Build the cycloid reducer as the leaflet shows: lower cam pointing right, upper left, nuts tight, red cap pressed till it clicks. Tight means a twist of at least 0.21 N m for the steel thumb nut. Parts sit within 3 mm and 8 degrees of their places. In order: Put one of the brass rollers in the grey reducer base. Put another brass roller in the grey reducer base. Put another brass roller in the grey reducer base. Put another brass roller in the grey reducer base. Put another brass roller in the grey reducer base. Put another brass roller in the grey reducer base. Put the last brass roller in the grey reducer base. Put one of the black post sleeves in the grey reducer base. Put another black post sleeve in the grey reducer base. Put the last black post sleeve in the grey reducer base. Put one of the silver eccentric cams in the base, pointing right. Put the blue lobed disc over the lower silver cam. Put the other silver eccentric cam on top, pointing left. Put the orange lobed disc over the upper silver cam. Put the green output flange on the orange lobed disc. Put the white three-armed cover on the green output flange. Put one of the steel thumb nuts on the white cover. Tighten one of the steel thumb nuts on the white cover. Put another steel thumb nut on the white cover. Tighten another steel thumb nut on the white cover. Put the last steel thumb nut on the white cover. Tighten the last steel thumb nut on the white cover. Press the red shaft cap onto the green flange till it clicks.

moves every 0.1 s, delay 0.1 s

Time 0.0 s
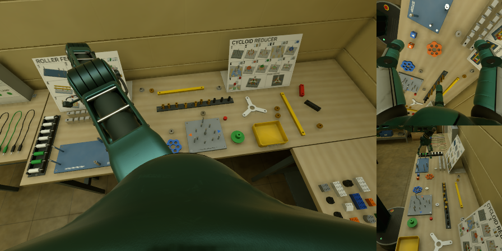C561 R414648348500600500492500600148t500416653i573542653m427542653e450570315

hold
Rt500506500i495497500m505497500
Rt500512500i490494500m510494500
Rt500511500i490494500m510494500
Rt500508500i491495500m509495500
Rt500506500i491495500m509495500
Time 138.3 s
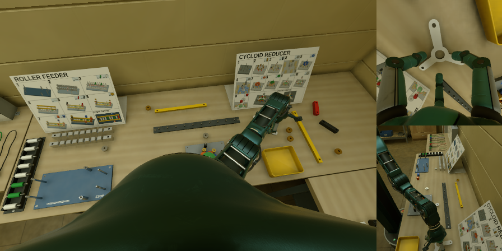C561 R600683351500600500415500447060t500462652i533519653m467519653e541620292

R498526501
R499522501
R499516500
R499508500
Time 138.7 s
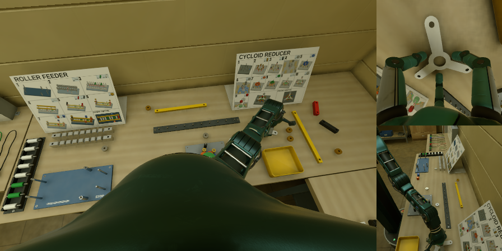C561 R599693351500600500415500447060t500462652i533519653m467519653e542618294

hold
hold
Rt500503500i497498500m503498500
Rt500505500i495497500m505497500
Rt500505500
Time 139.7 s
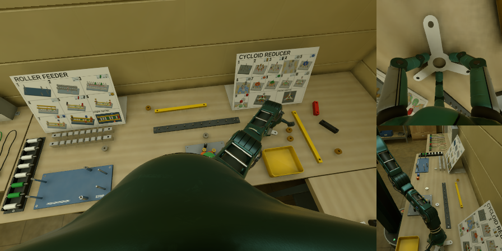C561 R599694351500600500415500447047t500468653i528516653m473515653e542617294

Rt500521491i474485486m526485486
Rt500522491i473484486m527484485
Rt500518493i477486489m524486488
Rm520489490
Ri479488490m521488489
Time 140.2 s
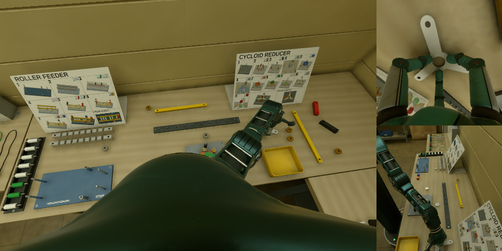C561 R599693352500600500415501447034t500475650i523513650m478513651e543617294

Rt500514494i478487489m522487488
hold
R500503499
R500499499
R500493499
R498481499500501500500
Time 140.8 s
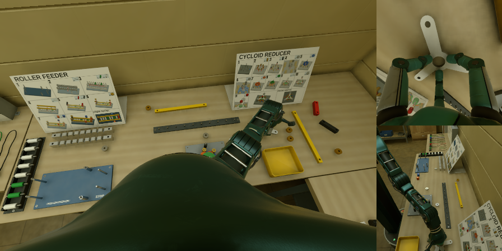C561 R599693351500600500415500447035t500475650i523513651m478513651e542618294

R495469497
R486461492
R477458486500501500500
R466463480
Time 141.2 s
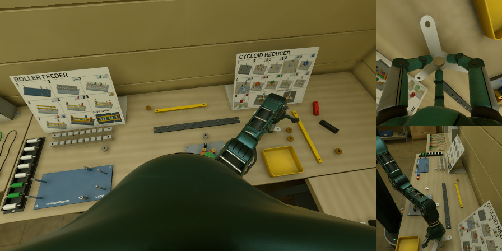C561 R595679349501600500414501448035t500475650i523513651m478513651e538623290

R458471475499501501500
R452480471499502501500
R450486469
R448493468499501501500
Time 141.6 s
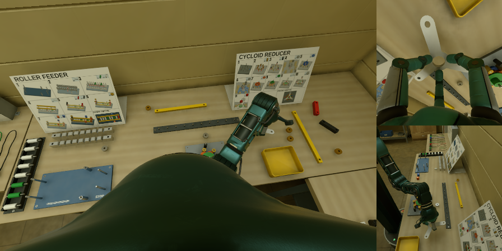C561 R577668338501600501413501450035t500475650i523513651m478513651e527634281

R448497468499501501500
R448499469499502501500
R448500469
R448502468499501501500
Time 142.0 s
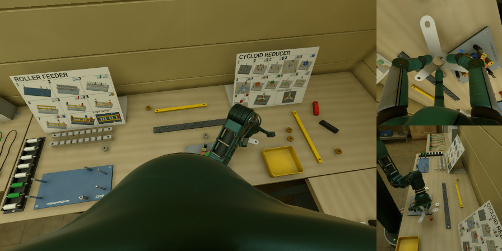C561 R556666325501600501412501452035t500475650i523513651m478513651e513642268

R448503468499501501500
R450504470499502501500
R454506472
R465507479
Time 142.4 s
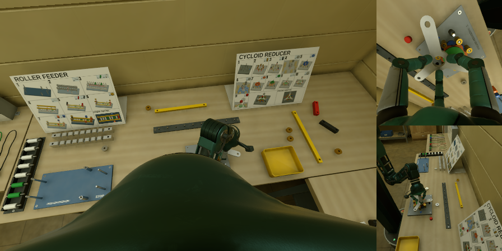C561 R534667312501600501411501454035t500475650i523513651m478513651e503646252

R477508486
R488506493
R495504497
hold
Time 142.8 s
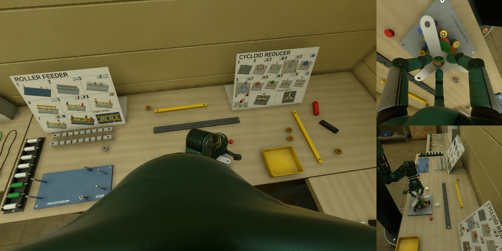C561 R526670306500600500411500454035t500475650i523513651m478513651e500646242

R499501500
hold
hold
hold
R500504500500503500500
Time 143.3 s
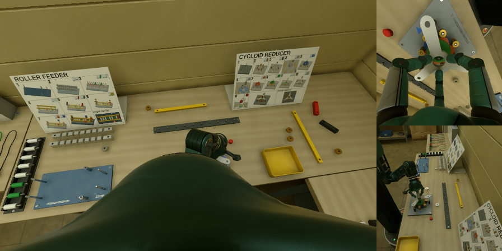C561 R525670306500600500411500454035t500475650i523513651m478513651e500646242

R499509500500506500500
R499511500500505500500
R499510500
R500509500
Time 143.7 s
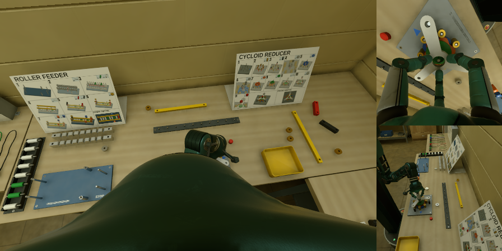C561 R525674306500600500409500459035t500475650i523513651m478513651e500646241

R500508500
R500505500
hold
hold
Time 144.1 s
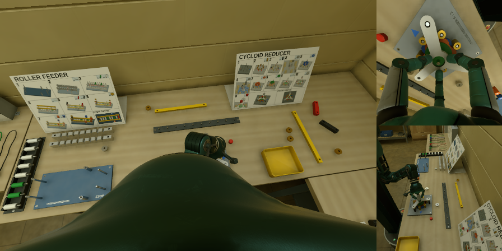C561 R525677306500600500409500459035t500475650i523513651m478513651e499646239

R500500500
R500501500
R500505500
R500509500t500515493
R500510500t500509496i485491492m515491492
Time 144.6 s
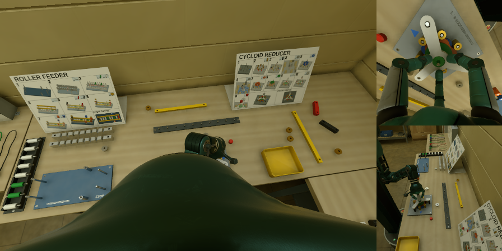C561 R525678306500600500409500459035t500475650i523513651m478513651e499646239

R500508500t500496501i500500499m500500499
R500504500t500487502i510506501m489506501
Rt500485502i513507501m487508501
Rt500488502m488507502
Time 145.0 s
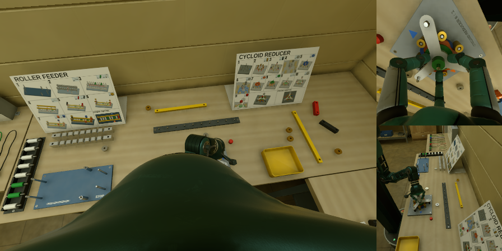C561 R525681306500600500409500459047t500467652i527516651m473516651e499645238

Rt500496501i505503501m495503501
R500498500
R500488500
R497476501501500500500t500501499
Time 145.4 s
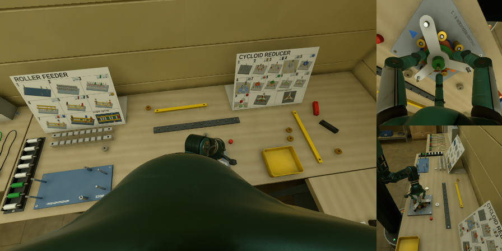C561 R525680306500600500409500459064t500460653i535520653m465520652e499645238

R482474505501499500500
R464480508502498500500
R448487512503496500500
R439493515503494501500t500502500i497498500m502499500
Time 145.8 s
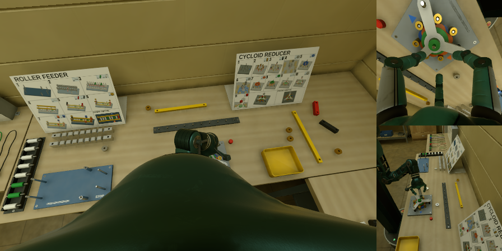C561 R515670308501600503410502457063t500460652i535520653m465520653e500646242

R435497515503491501500t500508500i492496500m507496500
R434498514503489502500t500501500i497498499m503498499
R433498514503489503500t500508498i488493496m512493496
R432498514503490503500t500503500i496498500m503498500
